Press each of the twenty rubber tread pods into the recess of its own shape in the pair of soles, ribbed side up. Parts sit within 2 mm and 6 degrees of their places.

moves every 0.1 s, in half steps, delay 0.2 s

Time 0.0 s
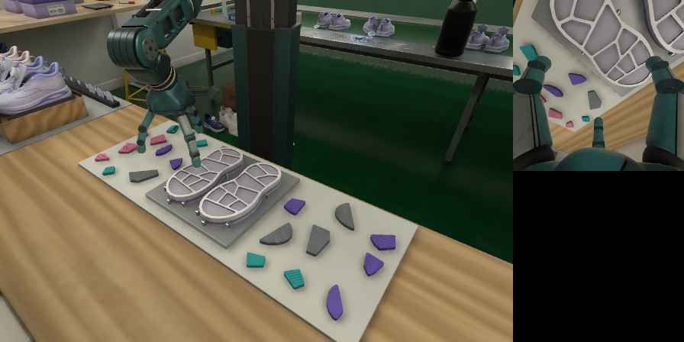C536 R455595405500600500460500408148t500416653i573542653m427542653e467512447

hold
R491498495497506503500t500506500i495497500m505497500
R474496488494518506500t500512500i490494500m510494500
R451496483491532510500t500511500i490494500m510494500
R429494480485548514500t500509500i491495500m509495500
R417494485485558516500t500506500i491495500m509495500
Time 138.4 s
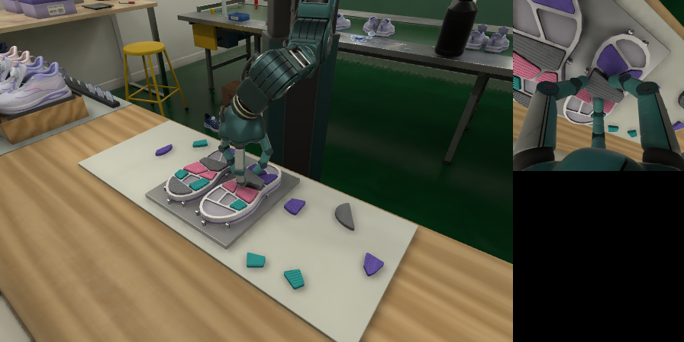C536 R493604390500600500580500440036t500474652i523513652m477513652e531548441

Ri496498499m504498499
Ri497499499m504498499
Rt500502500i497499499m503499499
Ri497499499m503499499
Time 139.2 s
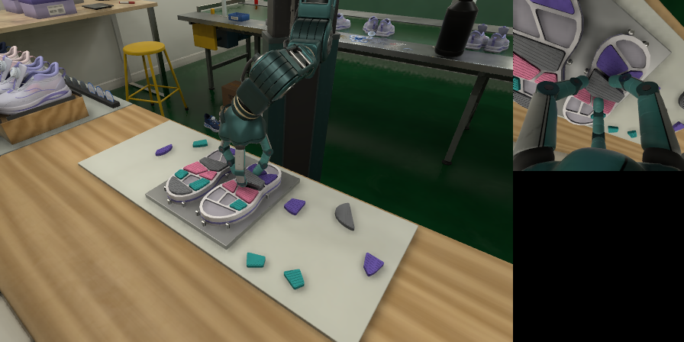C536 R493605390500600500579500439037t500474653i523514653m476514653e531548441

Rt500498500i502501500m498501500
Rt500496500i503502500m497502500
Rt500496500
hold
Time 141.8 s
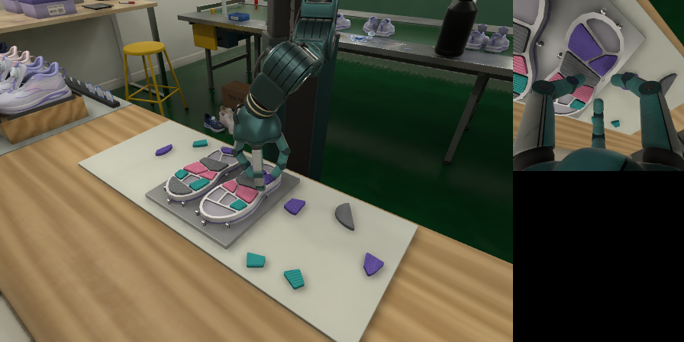C536 R503602383506600495584492447045t500468653i526515653m474515652e533548439

R563510473502404507500
R555522477501412504500
R536536484500440500500
R519542493498470499500
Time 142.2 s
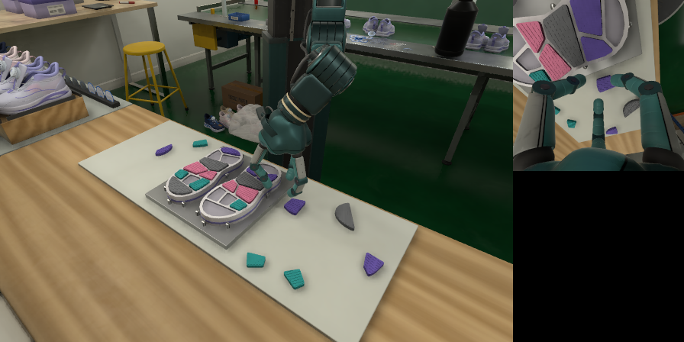C536 R515604379500600501600500506045t500469653i526515653m474515652e540551444

R507530498498488499500
hold
R500502500
hold
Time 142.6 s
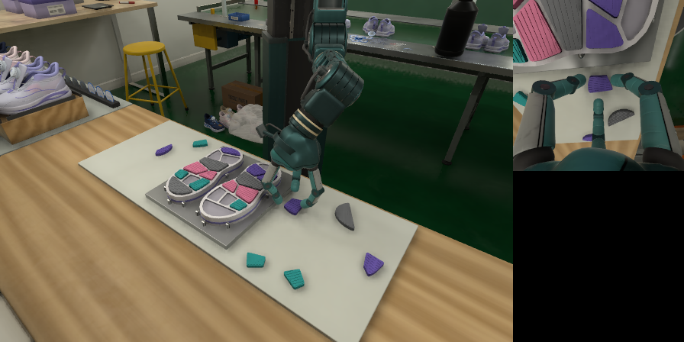C536 R518610377499600500596500528045t500469653i526515653m474515652e542552447

R499502502
R500512500
R500522500
R502524501
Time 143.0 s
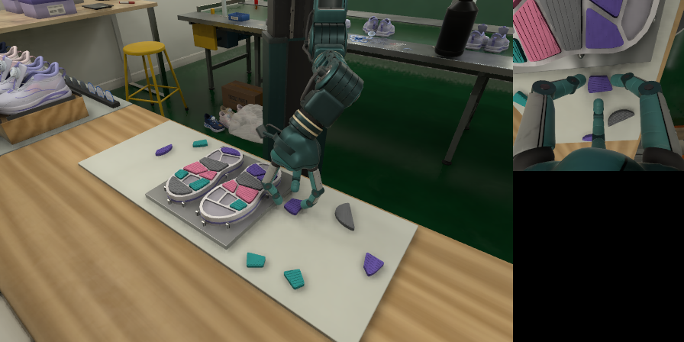C536 R518611377500600500596500528045t500469653i526515653m474515652e542552448

R502518501
hold
hold
Rt500503500i498499500m502499501
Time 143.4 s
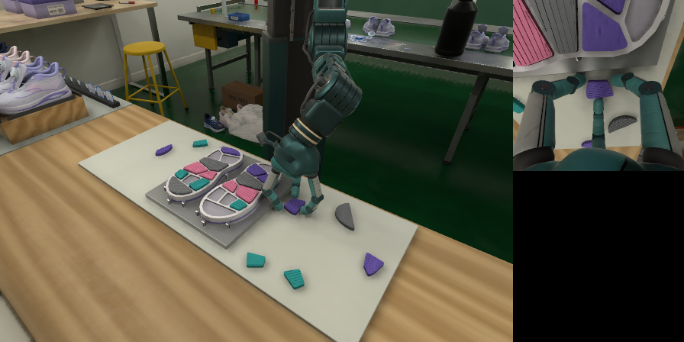C536 R518615377500600500596500528045t500469653i526515653m474515652e542552448

Rt500509500i493496500m506496500
Rt500512500i490494500m510494500
Rt500512500i489494500m511494500
Rt500502498i497498498m503498498
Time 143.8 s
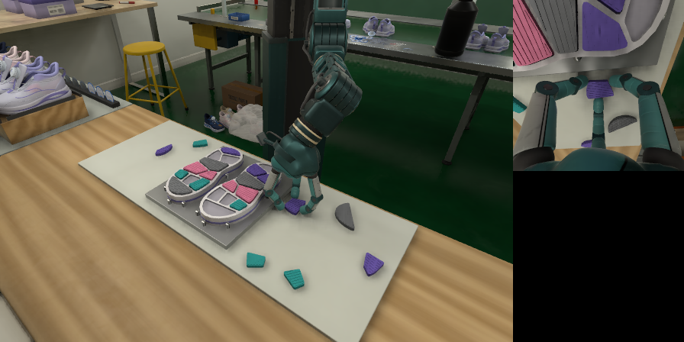C536 R519615377500600500596500528036t500474653i523513653m476514653e542552448

Rt500505496i493496495m507496495
Ri492496495
Ri493496497m507496497
hold
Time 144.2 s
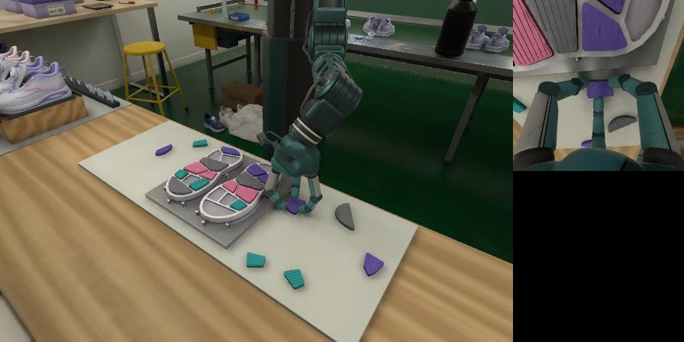C536 R519615377500600500596500528035t500475653i522513652m477513652e542552448

hold
R500474500
R499446502496506499500
R491430510476532503500
R483432522456560505500
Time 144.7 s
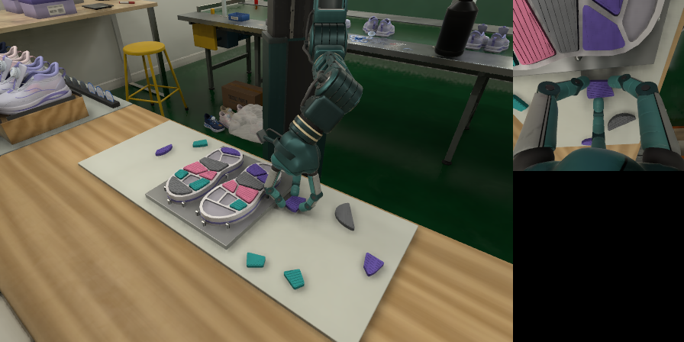C536 R518611377500600500596500527035t500475652i522513652m477513652e542552448

R478444531449582501500
R474460532450594493500
R472476531452598485500
R472484529455596478500
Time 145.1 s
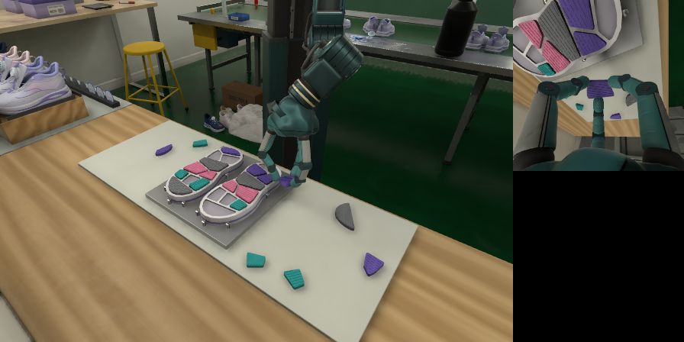C536 R515599381492596472598503482034t500475652i522513652m477513652e543555457

R470488529454594471500
R470488529454592467500
R472488529452590464500
R472488529452586460500
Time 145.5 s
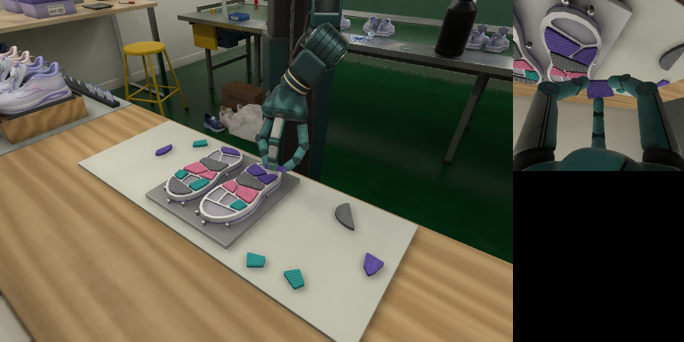C536 R509595387481585450563472427034t500475652i522513652m477513652e543556465

R472492529455584457500
R470496529459584450500
R470498529463584445500
R468498530466584441500
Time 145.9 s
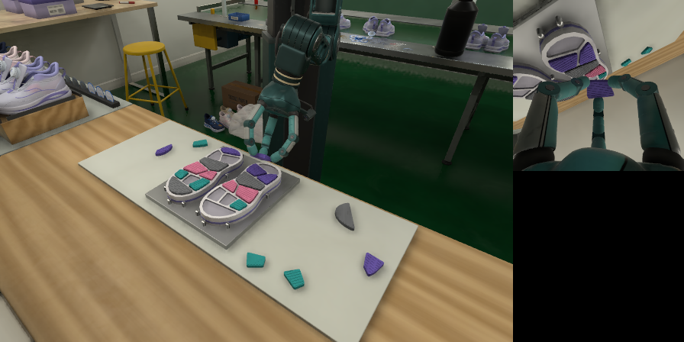C536 R503592392469573439499436423034t500475652i522513652m477513652e544557472

R470500529470584441500
R471502527474582440500
R472506525481582440500
R470508524488584438500
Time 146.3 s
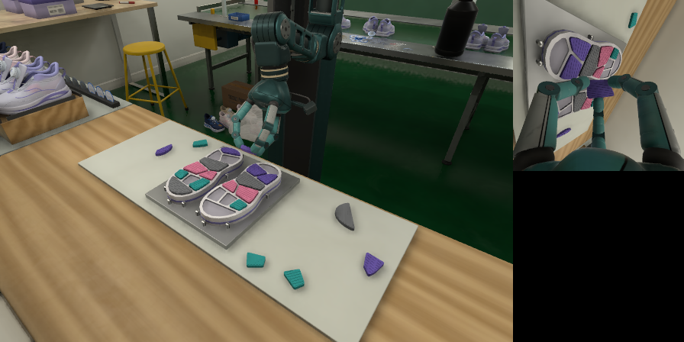C536 R496592399463574443434436460034t500475652i522513652m477513652e545557475

R470512524496586438500
R470516522502588440500
R470518522507590442500
R470520522513592445500
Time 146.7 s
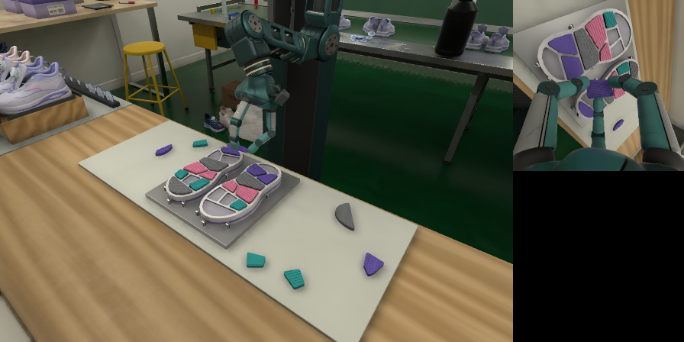C536 R490595404468586459405472516034t500475652i522513652m477513652e541557472

R473522519520586450500
R476526516524578455500
R481526513526560464500
R487524509522540475500
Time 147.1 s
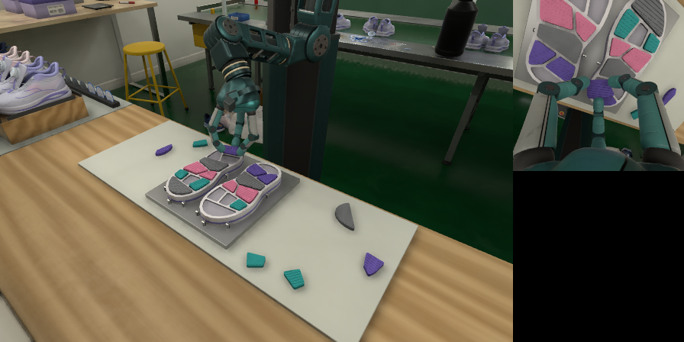C536 R485600409486598485429501570034t500475652i522513652m477513652e534556468

R493516504514520488500
hold
hold
hold
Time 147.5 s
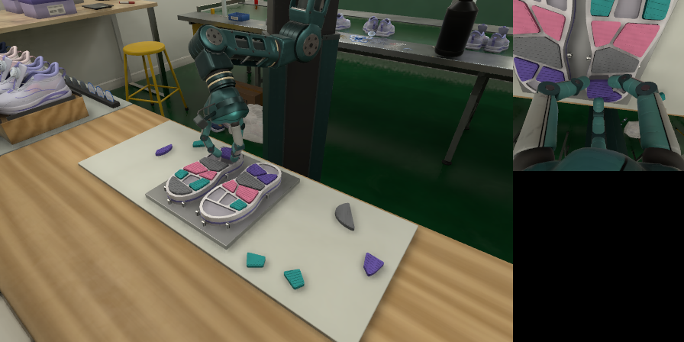C536 R482604411500600500449500586034t500475652i522513652m477513652e528554463

hold
R498504499m506497498
R496508499t500504499i495497498m505498499
Rt500503499m504498499
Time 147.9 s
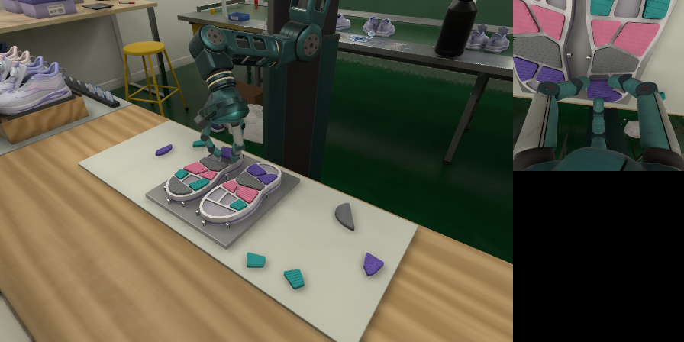C536 R483604411499600500449500586034t500475652i522513652m477513652e528554463

Ri496497498
Rt500503499i496498499m504499499
Rm504499499
Rt500502499i497498499m503499499
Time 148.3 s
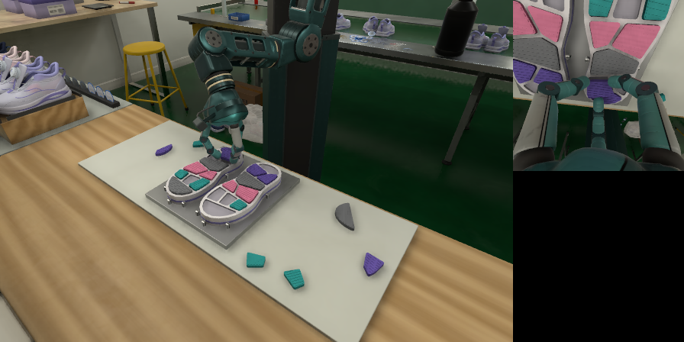C536 R482605411500600500449500586035t500475652i522513652m477513653e527554463

R501500498m503499499
Ri497498499m502499499
R499500498t500501500i499499500m501500500
Rt500499500i501500500m499500500
Ri501501500m499501500
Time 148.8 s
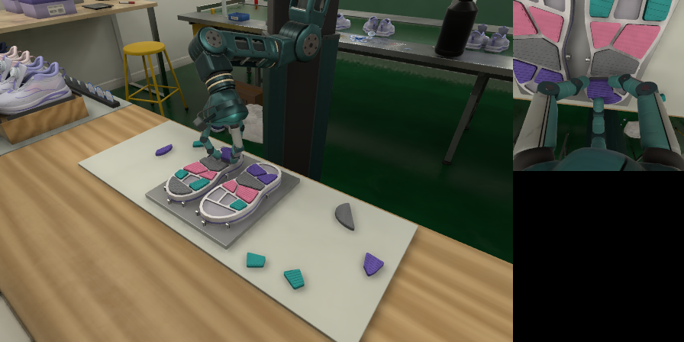C536 R482605411499600500449500586036t500475652i523513653m477513653e527554463

Rt500498500i502501500m498501500
Rt500497500i502501500m498501500
Rt500496500i503502500m498501500
hold
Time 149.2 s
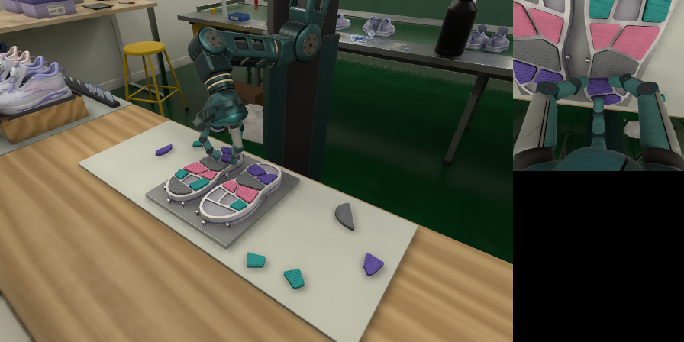C536 R482605411499600500449500586038t500473652i524514653m475514653e527554463

hold
hold
R501500498
R497500491
R495498484
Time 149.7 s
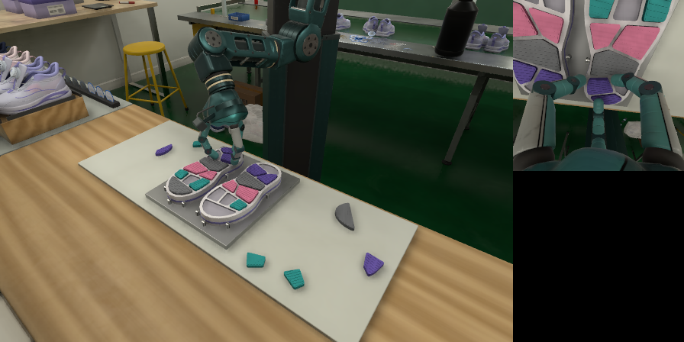C536 R482605411499600500449500586045t500470653i527516653m474515653e527554463

R493492488
R496488493498500499500
R491488489488500505500
R484494483480500511500
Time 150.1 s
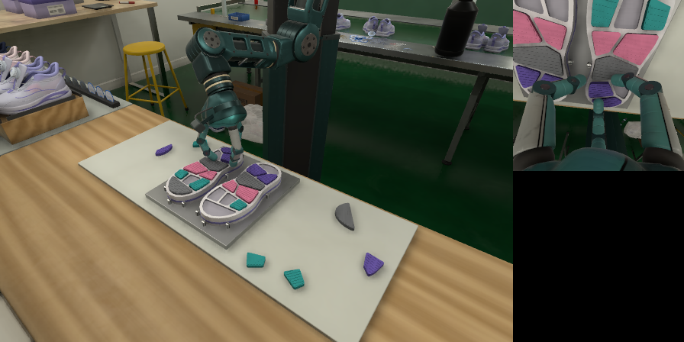C536 R481604408500600500449500586045t500470653i527516653m474515653e526553462

R488506486484500510500
R495516494
R501516498
hold
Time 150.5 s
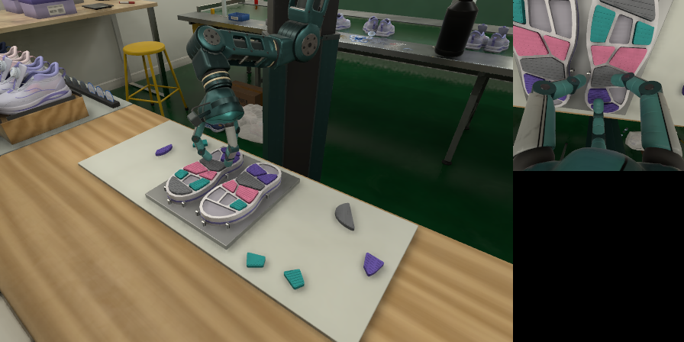C536 R479603405495599491448505585045t500470653i527516653m474515653e527554463

hold
R499496498
R502484494t500503500i497498500m500500502
R519484479501500498500t500505500i495497500m503498501
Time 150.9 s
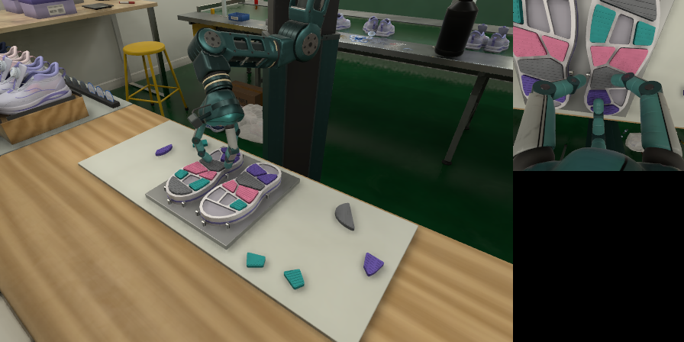C536 R479604405494599490448505585044t500470653i527516653m475515651e527554463

R541494460503500497500t500507498i490494497m509495497
R565500438507498496500t500502500i498499499m503498499
R582500423509498497500
R592500413507500496500
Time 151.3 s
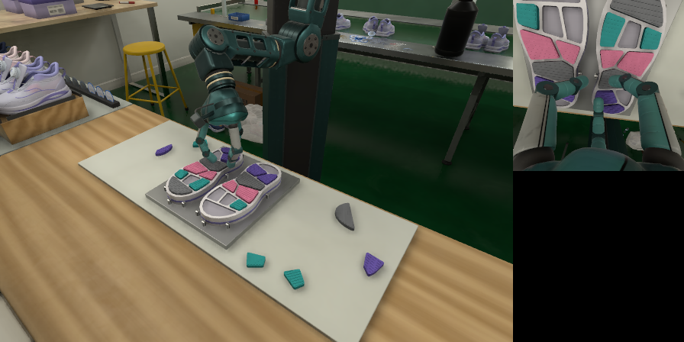C536 R482602401496600492448505586035t500474652i522513652m477513652e527554462

R595500410506502495500i501501501
R597500410506504495500
R596498412503504497500
R595500414501506498500
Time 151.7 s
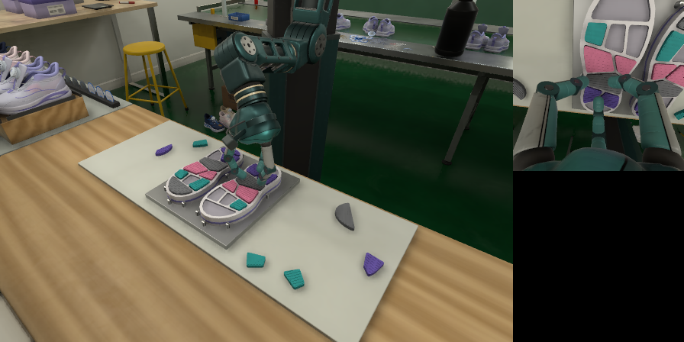C536 R501602384498600498448501586035t500474652i522513652m478513652e530553454

R594500412499508498500
R595498410499510498500
R597496410498510499500
R597498410498512499500
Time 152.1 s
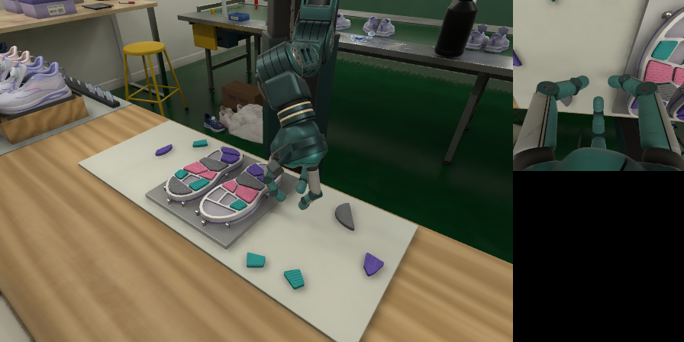C536 R521602366500600501452499588035t500474652i523513653m478513652e534550443

R594502412498514499500
R582512423498514499500
R567522437498512499500
R539536462498508499500
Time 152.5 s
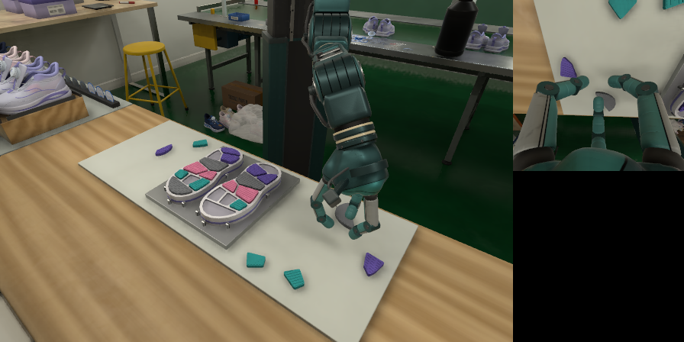C536 R541602347500600501460499592035t500474652i523513653m478513652e540543429

R513542485
R498530499
R496510501
hold
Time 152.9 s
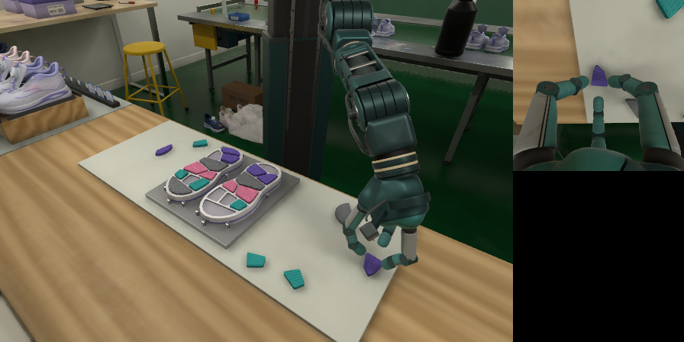C536 R550609338500600501465500594035t500474652i522513653m478513652e545535419

hold
R498476501t500497500i502501500m497502500
R491454510t500496500i504502500m496502500
R458458535500496500500t500496500
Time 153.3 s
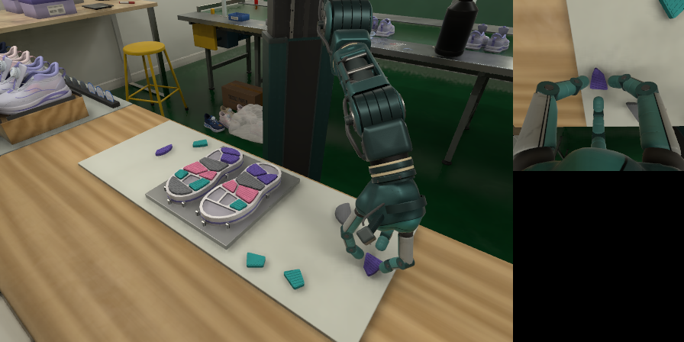C536 R550610338500600500465500594035t500474652i522513653m478513652e544535419

R426476565502494501500
R405490584502492501500
R400496588502492501500
R397500592
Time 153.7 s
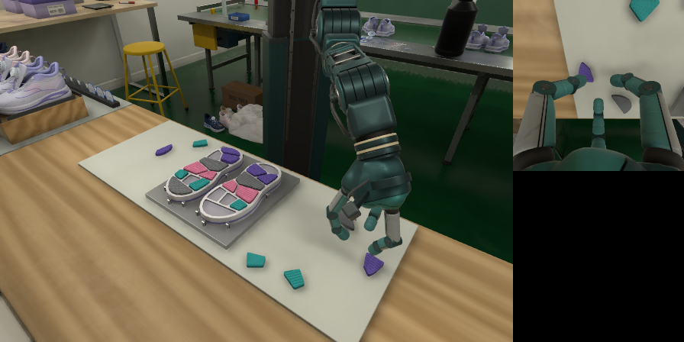C536 R542603345500600500463500593043t500470653i526515653m474515652e541542427

R397502592502496501500
R397502592
R397502590
R397500590502502501500
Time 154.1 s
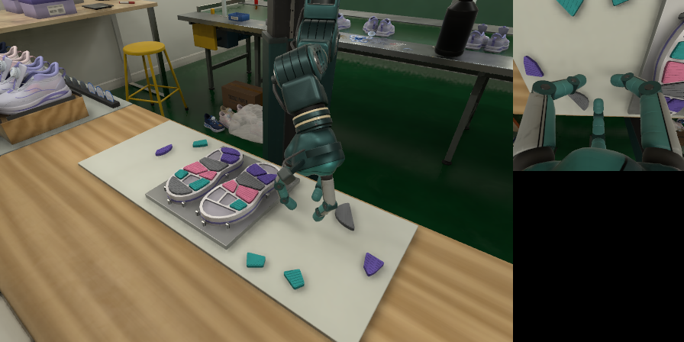C536 R521602363500600499459500591044t500470653i526515653m474515652e534550443

R397498590502504501500
R395496589502504501500
R398496588502506501500
R401498585502506501500
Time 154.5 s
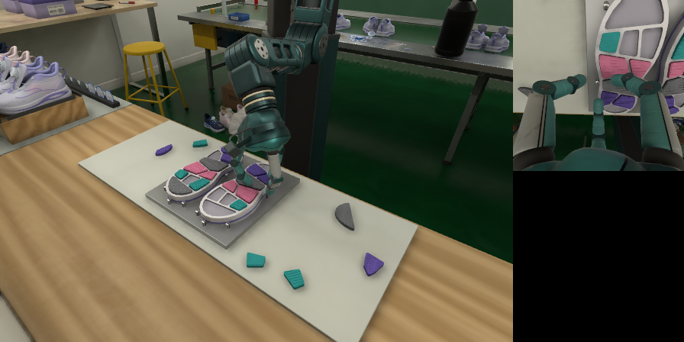C536 R500602382500600499460500592044t500470653i526515653m474515652e530552453

R410498577502506501500
R427500561
R449506543500504500500
R475506521
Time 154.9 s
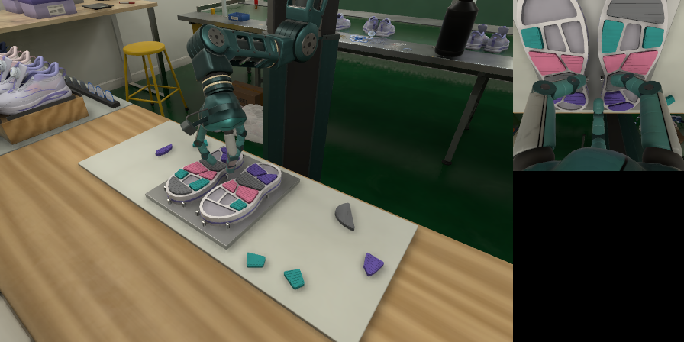C536 R480601400500600500464500593044t500470653i526515653m474515652e524552458

R492502506
hold
R501500498502500501500
R500500500
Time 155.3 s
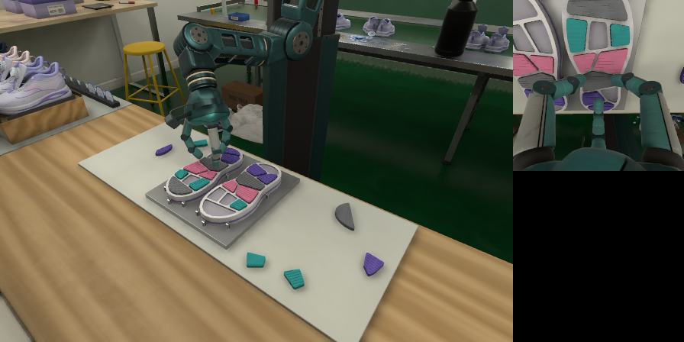C536 R473602406500600499465501594044t500470653i526515653m474515652e521552459

R500498500500496500500
R502494499500482500500
R504488495500466500500
R507490490500448500500
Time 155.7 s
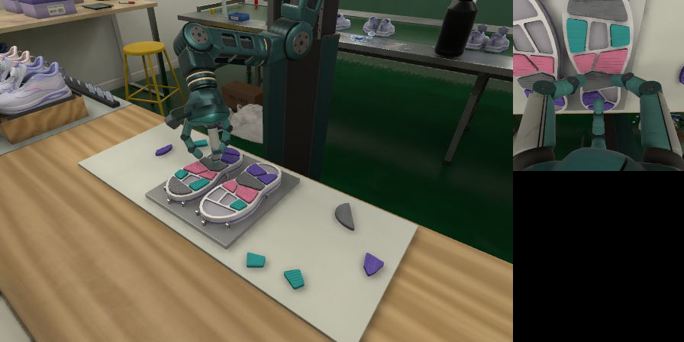C536 R473602405500600500465500593044t500470653i526515653m474515652e521552459

R507498490500438500500
R507506492500444500500
R504510493500458500500
R503508497501478498500
